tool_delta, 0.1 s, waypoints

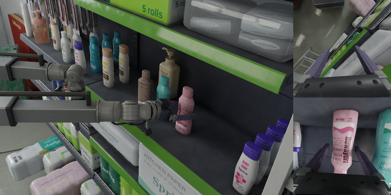R 167 581 840, 85 26 45, -47 0 88, 80. L -269 757 984, 0 100 0, 9 0 100, 80. Camera 1872, 2 53 84, 100 -3 0

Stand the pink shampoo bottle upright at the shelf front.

R499500504500501500500 L500500500
